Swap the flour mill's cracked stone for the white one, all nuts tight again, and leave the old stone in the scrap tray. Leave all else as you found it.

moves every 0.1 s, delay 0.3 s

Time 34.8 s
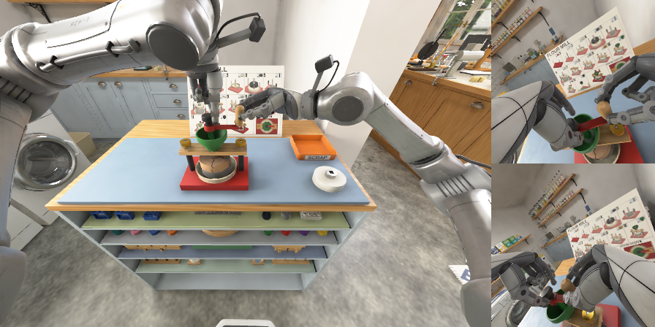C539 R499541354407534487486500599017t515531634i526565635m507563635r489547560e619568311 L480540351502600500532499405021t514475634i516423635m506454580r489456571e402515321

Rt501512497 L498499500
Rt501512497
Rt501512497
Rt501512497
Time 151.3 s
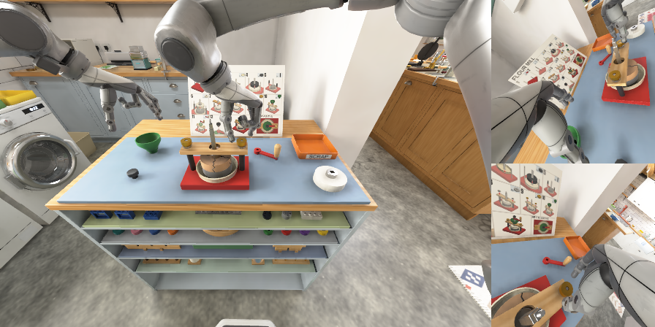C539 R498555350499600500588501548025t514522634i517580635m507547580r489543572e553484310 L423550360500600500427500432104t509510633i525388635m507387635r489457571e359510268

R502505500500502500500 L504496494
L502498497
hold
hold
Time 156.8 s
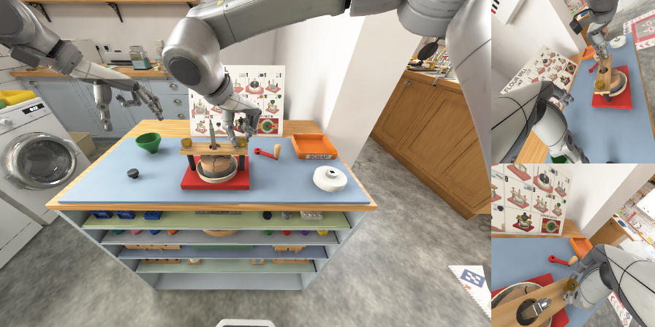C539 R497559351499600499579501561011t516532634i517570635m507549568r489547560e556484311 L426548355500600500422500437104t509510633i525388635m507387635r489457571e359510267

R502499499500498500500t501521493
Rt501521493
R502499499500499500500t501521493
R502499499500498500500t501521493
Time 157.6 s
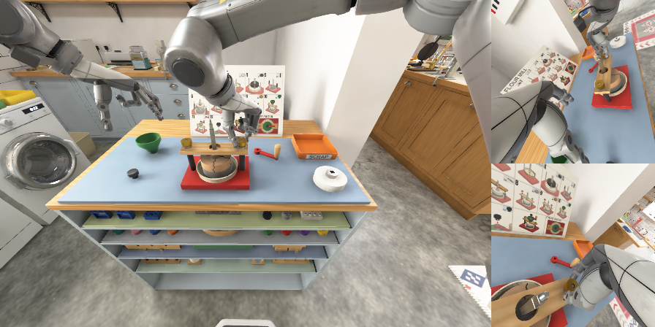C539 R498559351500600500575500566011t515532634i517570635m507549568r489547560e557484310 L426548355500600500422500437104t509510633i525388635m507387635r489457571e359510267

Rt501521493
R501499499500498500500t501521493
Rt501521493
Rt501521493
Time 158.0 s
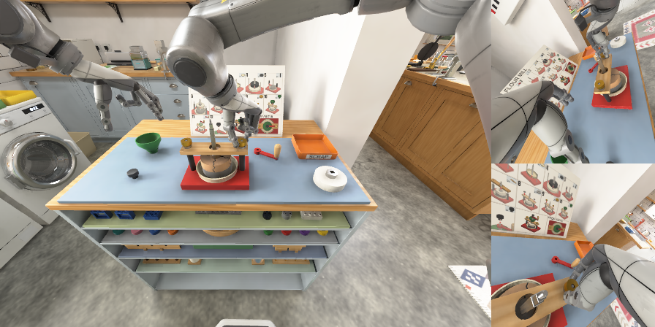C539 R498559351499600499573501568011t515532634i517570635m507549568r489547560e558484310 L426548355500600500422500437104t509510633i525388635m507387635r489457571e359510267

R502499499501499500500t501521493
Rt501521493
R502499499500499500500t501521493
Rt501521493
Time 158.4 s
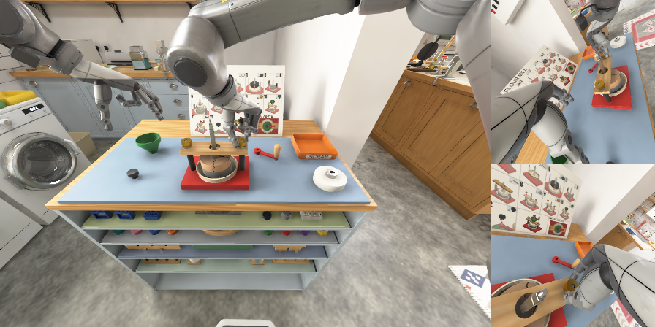C539 R497559351499600500572501569011t515532634i517570635m507549568r489547560e558484310 L426548355500600500422500437104t509510633i525388635m507387635r489457571e359510267

Rt501521493
R502499499500497500500t501519494i501485495
R502499499500491500500t501517495i501486496e505498498
R502499499500479500500t501516495i502487496
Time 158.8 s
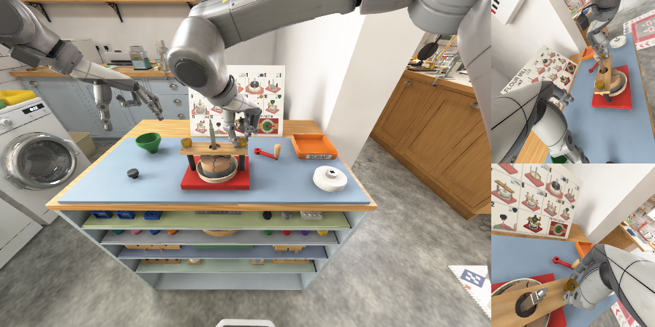C539 R497559351499600500571501570011t515532634i517570635m507549568r489547560e559484310 L426548355500600500422500437104t509510633i525388635m507387635r489457571e359510267

R502498499500465500500t501515496i502488497
R502498499500455501500t501515496i502489497
R502498499500451501500t501515496
R502498499500450501500t501514496e551517501
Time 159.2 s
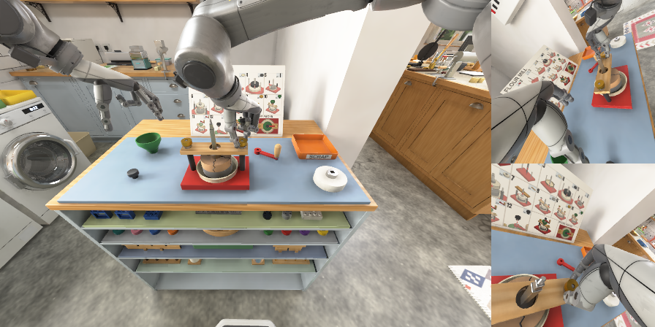C539 R497559351500600499549501587012t515532634i517570635m507549568r489547560e566483309 L426548355500600500422500437104t509510633i525388635m507387635r489457571e359510267

R502497500500451501500t500514496i501490497 L501499499
R502497500500451501500t500514496
R502498500500451501500t500514496
R502497501501458502500t500514496
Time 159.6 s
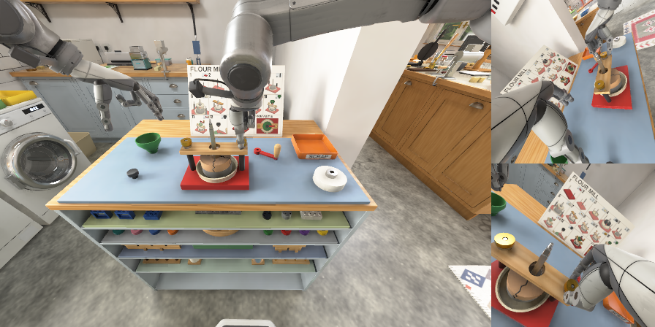C539 R497559351501600499482502598012t515531634i517570635m507549568r489547560e585489310 L426548355500600500422500437104t509510633i525388635m507387635r489457571e359510267

R502497501500470502500t500514496
R501497501500483502500t500515496i501491498
Rt500514496
R501497501500498501500t500515496
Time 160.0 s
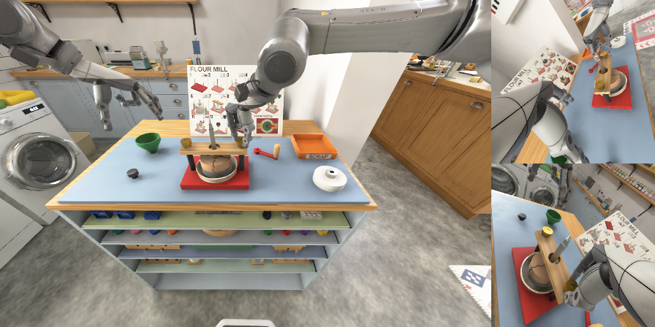C539 R496559351501600499431501573012t515531634i517570635m507549568r489547560e598503313 L425548355500600500422500437104t509510633i525388635m507387635r489457571e359510267

Rt500515496
Rt500515496
Rt500515496
Rt500515496
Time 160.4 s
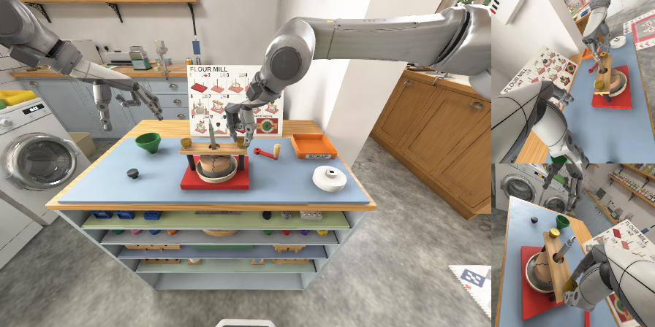C539 R496559351500600499427501568012t515531634i516570635m507549568r489547560e599505314 L425548355500600500422500437104t509510633i525388635m507387635r489457571e359510267

Rt500515496
Rt500515496
R501499499t500515496
Rt500515496
Rt500515496
Rt500514496
R501499499t500514496
Rt500514496
Rt500514496
Rt500514496
R501499499t500514496
Rt500514496
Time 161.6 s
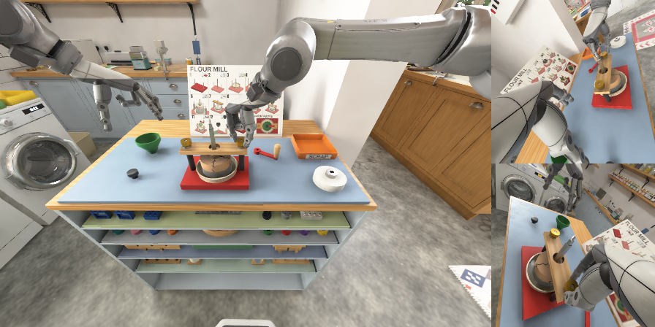C539 R497559350500600499427501568013t515531634i517571635m507549568r489547560e600505313 L425548355500600500422500437104t509510633i525388635m507387635r489457571e359510267

Rt500514496
Rt500514496
Rt499511497i501492498
Rt500504499i501497499
Rt500499500i500501500
hold
Ri500501500
Rt500499500i500501500
Rt500498500i500503500
Rt499493500i500506500m500499503r500499503
Rt499495500i500504500m500499506r500499506
Rm500500506r500499506
R501499499500501500500m500500507r500499506
R501499500500505500500m500499506r500498505
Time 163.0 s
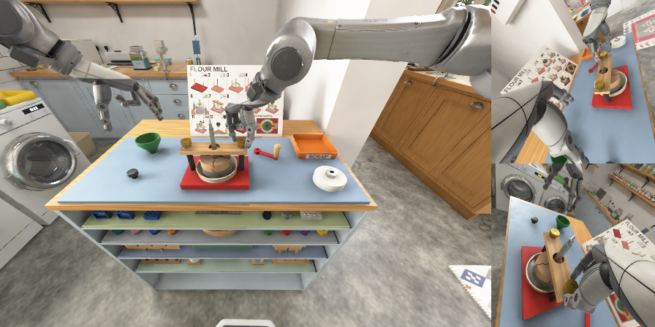C539 R497559351500600499427501568022t514524634i516577635m507548571r489546563e600505313 L425548355500600500422500437104t509510633i525388635m507387635r489457571e359510267

R501498501500512500500m500500502
R501498500501524500500m500500502
R501498499501536500500m500500502r500500501
R501498499501542500500m500500502
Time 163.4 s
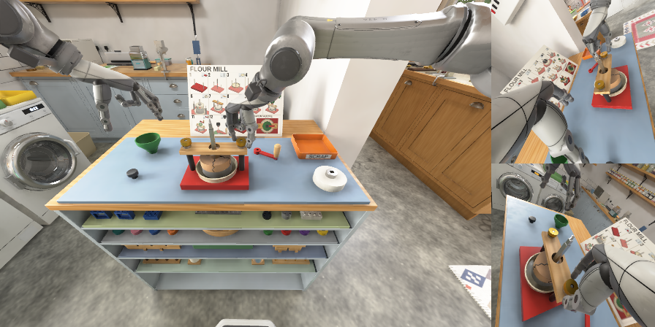C539 R497559351500600499432501574022t514524634i516577635m507547578r490543570e598503313 L425548355500600500422500437104t509510633i525388635m507387635r489457571e359510266

R500499499500544499500m500500501e458469495
R500499500500544499500
R501499500501545499500
R501499499501544499500
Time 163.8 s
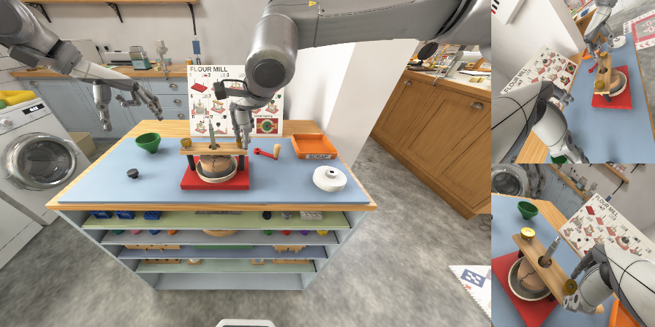C539 R497559351499600499481501598022t514524634i516577635m507547580r489543571e587491310 L425548355500600500422500437104t509510633i525388635m507387635r489457571e359510267

R501500498500544499500
R501500498500544499500e453494502
R501500499500545499500
R500499499500545499500
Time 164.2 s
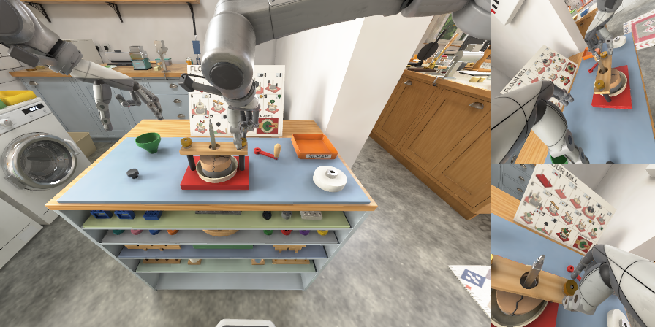C539 R497559351498600499542501591022t514524634i516577635m507547580r489543571e569485310 L426548355500600500422500437104t509510633i525388635m507387635r489457571e359510267

R501500499500543499500
R501500498500533499500e471504501
R501500498499522499500e477498496
R501498498500511500500
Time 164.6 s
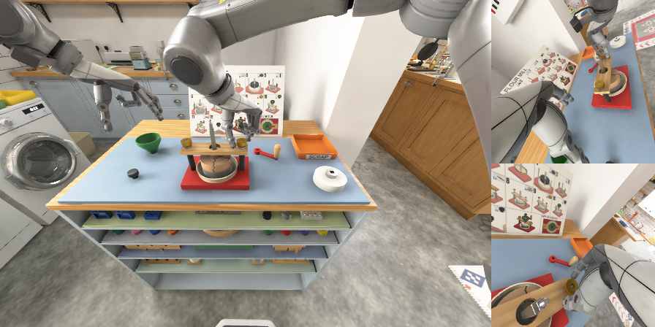C539 R497559351499600500587501549022t514524634i516577635m507547580r489543571e554486311 L426548355500600500422500437104t509510633i525388635m507387635r489457571e359510267

R501498499500504500500
hold
hold
R501500499t501502500i500499500
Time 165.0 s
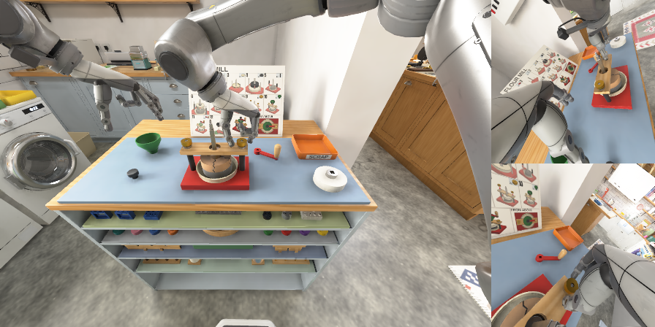C539 R497559350499600500596501529022t514524634i516577635m507547580r489543571e548484310 L426548355500600500422500437104t509510633i525388635m507387635r489457571e359510267

Rt501506500i500496500
hold
Rt501505500i500495500
Rt501505500i500495500
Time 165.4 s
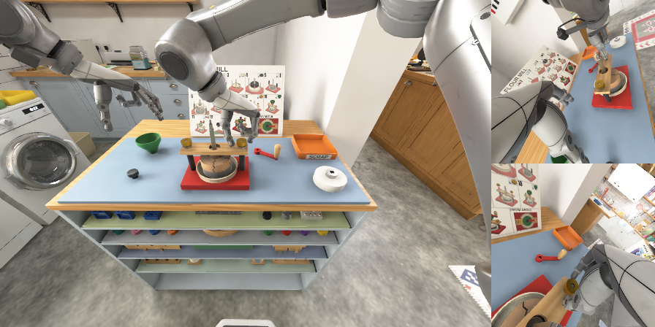C539 R497559350499600500596501529020t514526634i517576635m507547580r489543571e548485310 L426548355500600500422500437104t509510633i525388635m507387635r489457571e359510267

Ri499500500
Rt500502499i500497499
Rt500506498i501492498m500500498r500500498
Rt501510497i502488497m500500496r500500497
Rt501511497i502488497r500500497
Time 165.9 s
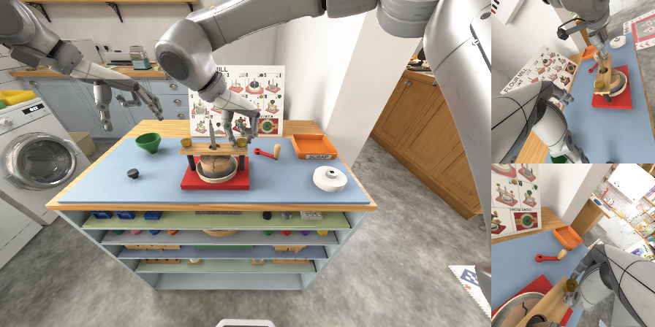C539 R497559351499600500596501529014t515530634i516573635m507547580r489543571e548485310 L426548355500600500422500437104t509510633i525388635m507387635r489457571e359510267

Rt500511497m500500497r500500497
Rt500511497m500500497r500500497
Rt500510497m500500497r500500497
Rt500508498i501490498m500500497r500500497
Rt500505499i500494499m500500497r500501497
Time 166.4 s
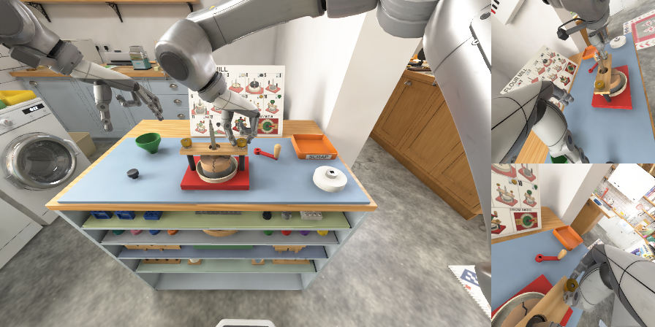C539 R497559350499600500596501529012t515531634i517572635m507548575r490544567e548485310 L426548355500600500422500437104t509510633i525388635m507387635r489457571e359510267

R501499499500499500500t500504499i500495499m500500497
R501499499500494500500t500504499m500500499r500502499
R501499499500488500500t500504499
R501499499500476500500t500505499m500500501r500500501
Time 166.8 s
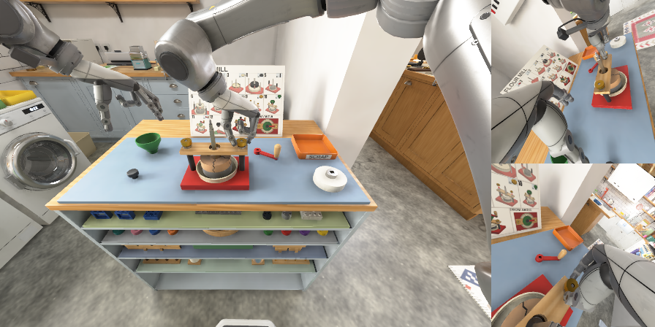C539 R497559351499600500596501529013t515531634i516572635m507548571r489544563e548485310 L426548355500600500422500437104t509510633i525388635m507387635r489457571e359510267

R501499499500464500500e523492494
R501498498500458501500t500506499
R502497498500456501500t500507499i501494499
R503498498500456501500t500508498i501493498m500500499r500501499
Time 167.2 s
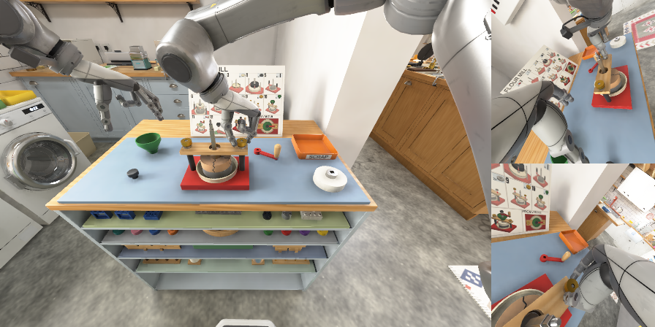C539 R497559351500600500585500552013t515531634i516572635m507548571r490545563e554482309 L426548355500600500422500437104t509510633i525388635m507387635r489457571e359510267

R503498499501456500500t500509498i501492498m500501498r499501498
R503498499501456500500t500511497i501492498e545509500
R503498499500456501500t501513497i501491498m500501498r500501498
R503498499500456501500t501512497
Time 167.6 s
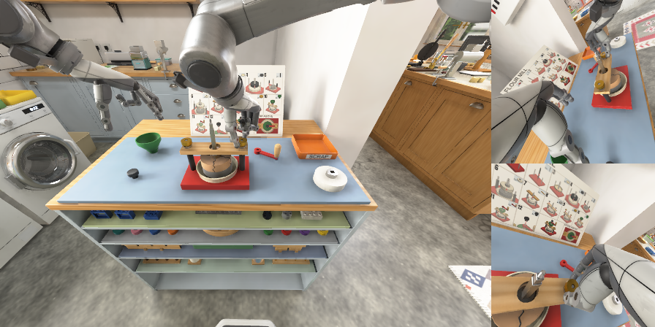C539 R497559351500600499539501592013t515530634i517571635m507548571r489545563e570482308 L426548355500600500422500437104t509510633i525388635m507387635r489457571e359510267

R503498499500456501500t501512497
R503498500500456501500t500512497r500500499e541532507
R503498501500457501500t500512497
R503497501500466501500t500511497m500500499
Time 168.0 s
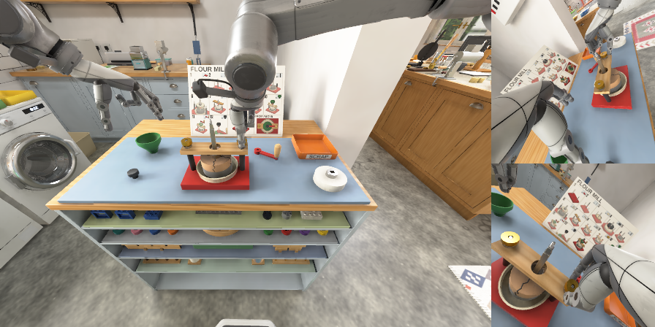C539 R497559351501600499477501597013t515530634i517570635m507549568r489547561e588490309 L426548355500600500422500437104t509510633i525388635m507387635r489457571e359510267

R502497501500478501500t500512497
R502498502499489501500t500512497
R501498501t500512497
Rt500512497
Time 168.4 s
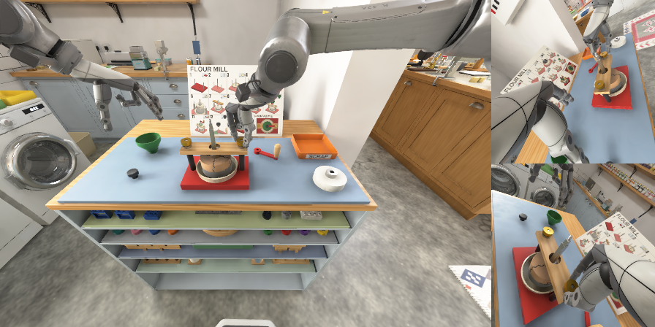C539 R497558351501600500431501572013t515531634i517570635m507549568r489547560e598501312 L425548355500600500422500437104t509510633i525388635m507387635r489457571e359510267

Rt500512497
Rt500512497
Rt500512497
Rt500512497
Rt500512497
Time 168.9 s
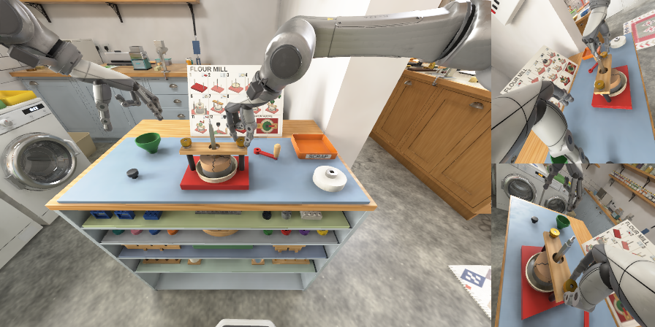C539 R497559351501600499426501568013t515531634i517570635m507549567r489547560e599503312 L425548355500600500422500437104t509510633i525388635m507387635r489457571e359510267

R501499499500500500500t500512497
Rt500512497
Rt500512497
Rt500512497
R501499499t500512497
Rt500512497
Rt500512497
Rt500512497
Rt500512497
Rt500512497
Rt500512497
Rt500512497
Rt500512497
Rt500507498i501495498
Rt500501500i500499500
Rt500499500i500501500
R501499499
Rt500499500i500501500
Rt500499500i500501500
Rt499496500i500504500
Rt499495500i500505500m500499505r500498504
Rm500499506r500497507
Rm499500506r500498508
R501499499500502500500m499500507r500499506
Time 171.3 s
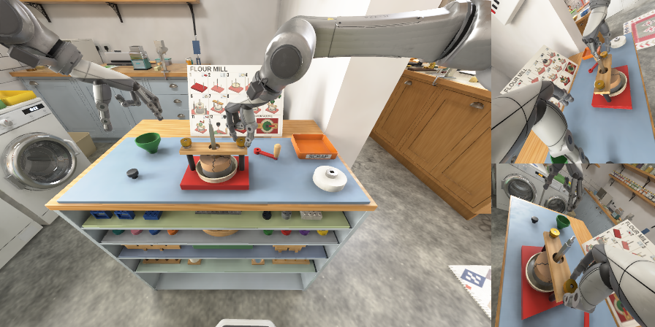C539 R497558351501600499426501568019t515527634i517574635m507549568r489546560e599503312 L425548355500600500422500437104t509510633i525388635m507387635r489457571e359510267

R501498500500508501500r500500504
R500498500501517501500m500500502
R500499499501529500500m500500502
R500499499500539499500r500500501
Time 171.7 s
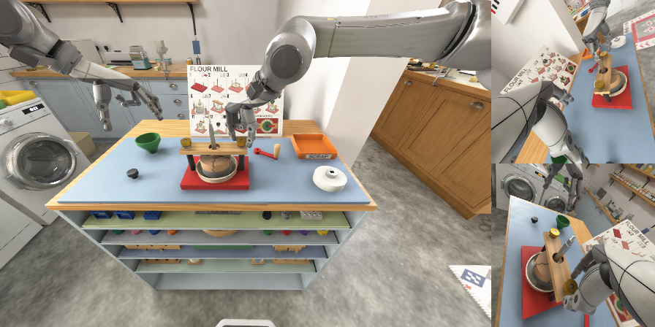C539 R497558351501600499428501569023t514524634i517578635m507548576r489544569e599502312 L425548355500600500422500437104t509510633i525388635m507387635r489457571e359510267

R500498499500544500500e460466493
R500499499501545500500m500500501
R501499499501544499500m500500501
R502500499500544499500
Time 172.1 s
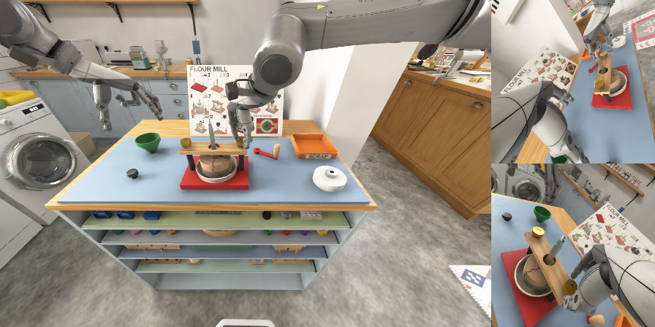C539 R497559351500600498465502593023t514524634i517578635m507547579r489544571e588490309 L425548355500600500422500437104t509510633i525388635m507387635r489457571e359510267

R501499499500544499500e450487499
R501499499500544498500
R501499498500544498500
R501500498500544499500
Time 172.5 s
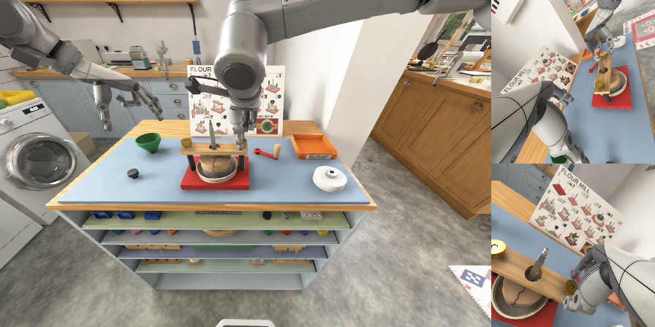C539 R497559351498600499526502596023t514524634i517578635m507547580r489544571e570483308 L426548355500600500422500437104t509510633i525388635m507387635r489457571e359510267

R501500499500544499500
R501500499500540499500e466509505
R501500499500529499500
R500499498500517500500
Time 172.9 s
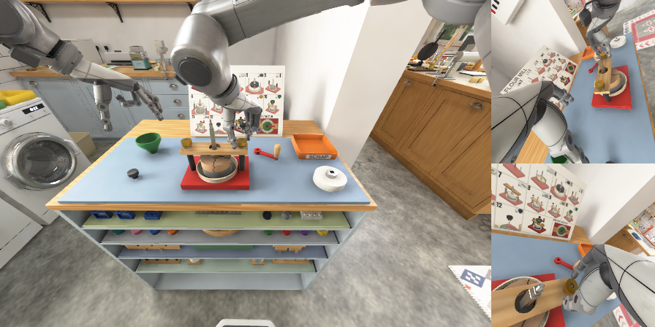C539 R498559351498600500578501563023t514524634i517578635m507547580r489544571e554483309 L426548355500600500422500437104t509510633i525388635m507387635r489457571e359510267

R501499499500508500500
hold
hold
hold
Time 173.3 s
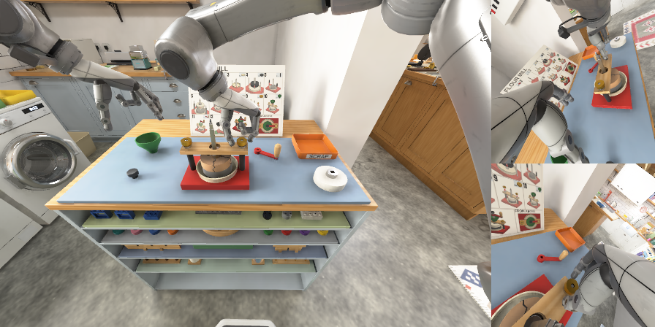C539 R497558350499600500595501530023t514524634i517578635m507547580r489544571e548484310 L426548355500600500422500437104t509510633i525388635m507387635r489457571e359510267

Rt501504500i500498500
Rt501506500i500496500
Ri500496500
Rt501505500i500495500
Rt501504500i500495500
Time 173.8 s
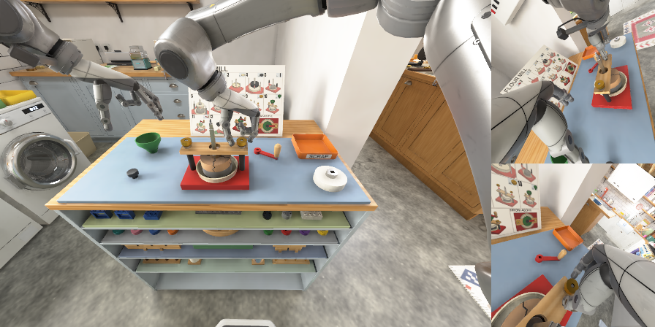C539 R497559351499600500596501529020t514526634i517577635m507547580r489544571e548485310 L426548355500600500422500437104t509510633i525388635m507387635r489457571e359510267

Rt501504500i500495500
Rt500501499i500498499
Rt500506498i500494498m500500499r500500499
Rt501510497i501490497m500500496r500500497
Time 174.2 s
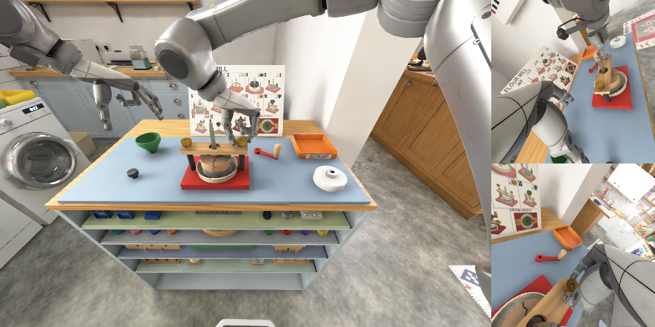C539 R497559351499600500596501529013t515531634i517572635m507547580r489544571e548485310 L426548355500600500422500437104t509510633i525388635m507387635r489457571e359510267

Rt501511497i501489497
R501499498t500511497m500500497r500500497
Rt500510498m500500497r500500497
Rt500510498m500500497r500500497
Rt500510498m500500497r500500497
Rt500510497m500500497r500501497
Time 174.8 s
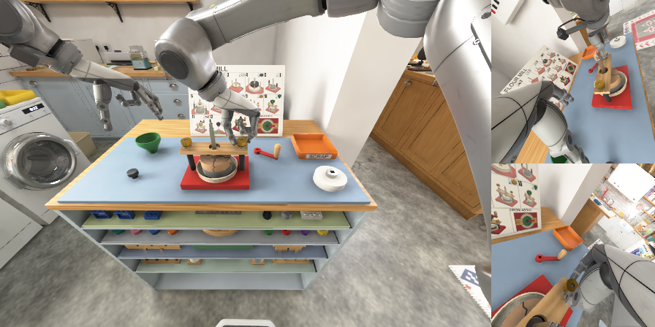C539 R497559350499600500596500529011t516532634i516571635m507547576r489544568e548485310 L426548355500600500422500437104t509510633i525388635m507387635r489457571e359510267

R501499499500497500500t500510497m500500497r500501497
R501499499500492500500t500510497m500500497r500501497
R501499498500484500500t500510497m500500497
R501498498500471500500t500510498m500501498r500501498
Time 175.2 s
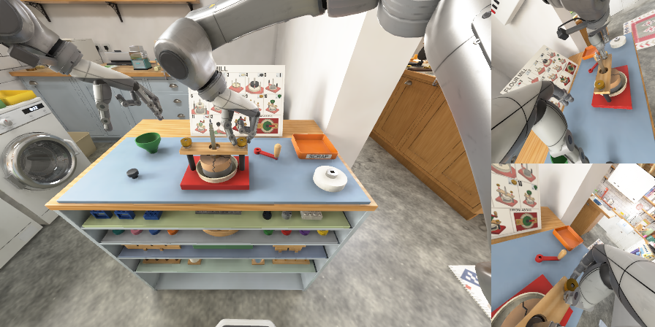C539 R497559350499600500596501530011t516532634i516571635m507547572r489544564e548484310 L426548355500600500422500437104t509510633i525388635m507387635r489457571e359510267

R501498498500461500500t500510498m500501498
R502498499500456501500t500510498r500502499e534494495
R502498499500456501500t500510497
R501498499500456501500t500511497
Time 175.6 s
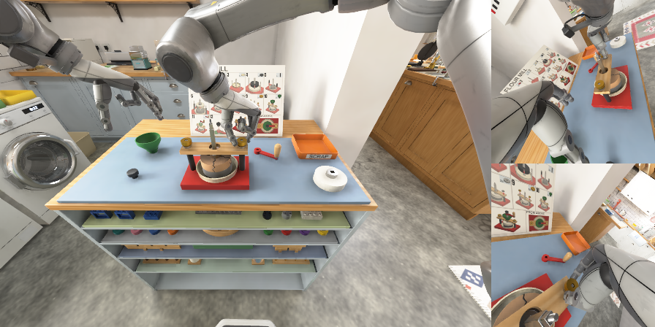C539 R497559351500600500582500557012t516532634i516571635m507548568r489545561e555482309 L426548355500600500422500437104t509510633i525388635m507387635r489457571e359510267

R502498500501456500500t500511497
R502498500501455501500t500511497
R502498500500456501500t500511497e547518503
R502498500500456501500t500511497
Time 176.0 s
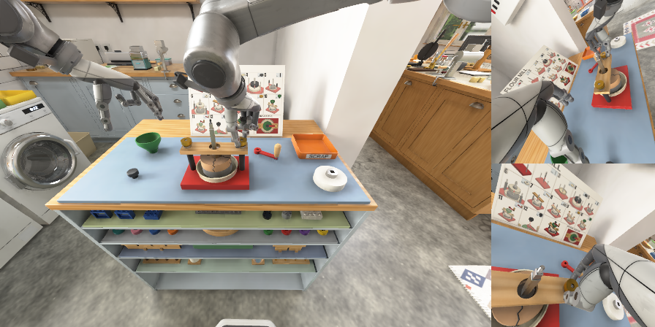C539 R497559351500600499533501594012t515532634i516571635m507548567r489547560e572483308 L426547355500600500422500437104t509510633i525388635m507387635r489457571e359510267

R502498500500456501500t500511497
R502498500500456501500t500511497
R502497500500461501500t500512497
R501498501500471502500t499512497
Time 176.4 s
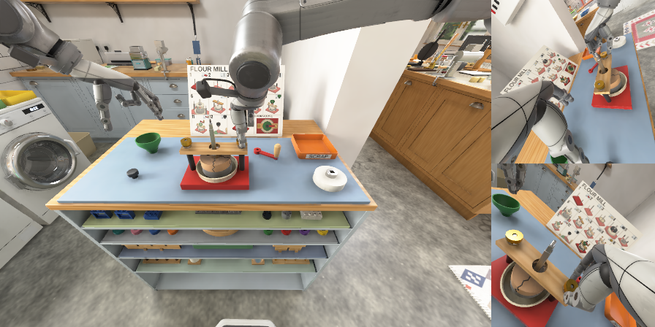C539 R497559351501600499471501596012t515531634i516570635m507548567r489547560e590492309 L426548355500600500422500437104t509510633i525388635m507387635r489457571e359510267

R501498501500483502500t499512497e511517505
R501498501500492501500t499512497i501492498
Rt499512497
Rt499512497
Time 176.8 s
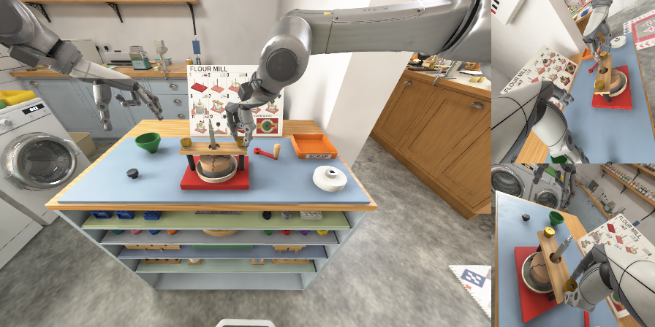C539 R496559351501600500429501571013t515530634i516570635m507548567r489547560e599502312 L425548355500600500422500437104t509510633i525388635m507387635r489457571e359510267

Rt499512497
Rt499512497
Rt499512497
Rt499512497
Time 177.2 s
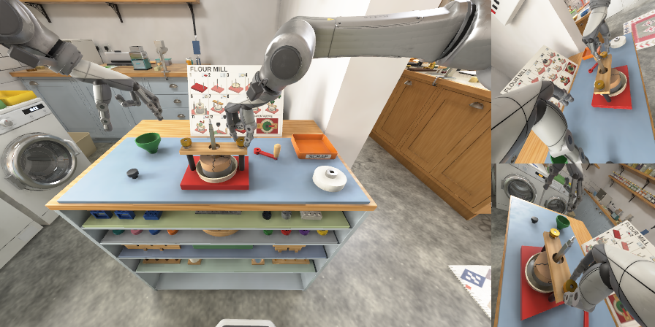C539 R496558351500600500426501568013t515530634i516570635m507548567r489547560e599503312 L425548355500600500422500437104t509510633i525388635m507387635r489457571e359510267

Rt499512497
R501498500t499512497
R501498499t499512497
Rt499512497
R501498499t499513496
Rt499513496
Rt499513496
Rt499512497
Rt499512497
R500496499t499512497
R500495499t499513497
R500494499t499513496
R501499499t499513496
Rt499513496
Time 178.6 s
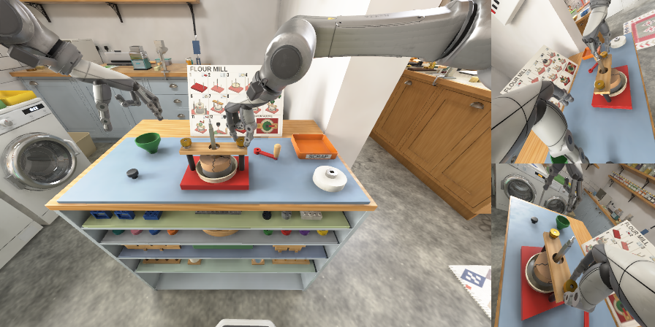C539 R496558351500600500427501568013t515530634i516570635m507548567r489547560e599502312 L425548355500600500422500437104t509510633i525388635m507387635r489457571e359510266

Rt499512497i502492498
Rt499512497
Rt498512497
Rt498512497
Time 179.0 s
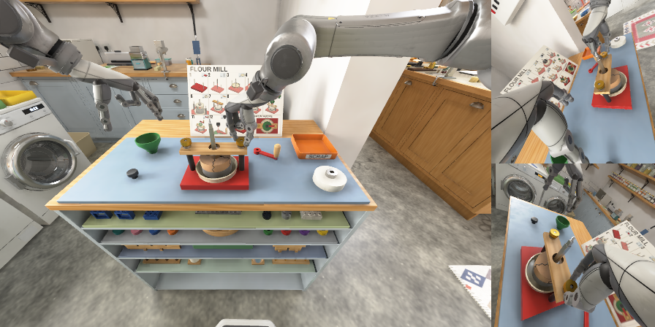C539 R496558351500600500427500568012t515531634i516570635m507548567r489547560e599503312 L425548355500600500422500437104t509510633i525388635m507387635r489457571e359510267

Rt499512497
R500499499t499506499i500496499
Rt500499500i500501500
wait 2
Rt500500499i500501500
Rt500499500i500502500
Rt499496500i500504500
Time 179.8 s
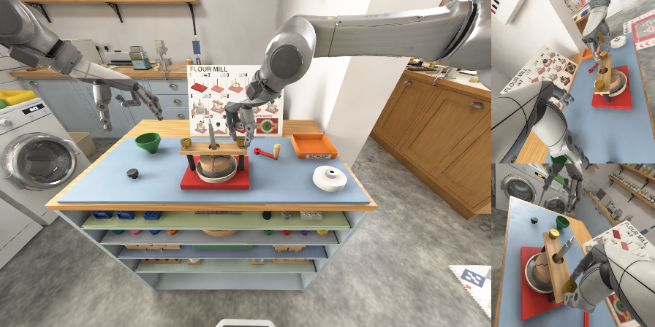C539 R496558351500600500426501568016t515528634i517571635m507548567r489547560e599503312 L425548355500600500422500437104t509510633i525388635m507387635r489457571e359510267

Ri500503500
Ri500502500m500499503r500499503
Ri500502500m500498507r500499505
R501499499500504500500i499502500m500498508r500499506
R501499499500510500500m500499507r500499506
R501499498500521500500m500501506r500499505
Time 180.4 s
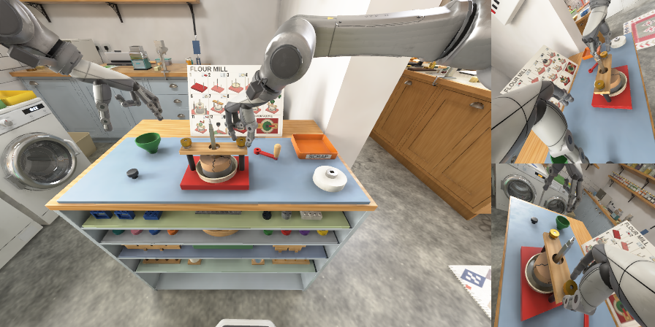C539 R496558351500600500426501568021t514524634i517575635m507548569r489546562e599503312 L425548355500600500422500437104t509510633i525388635m507387635r489457571e359510267

R501499497500533500500m500500502r500498504
R501498498500541500500m500501502r500498503
R501498499500543500500i500501500m500500502e460468492
R501498500501544500500
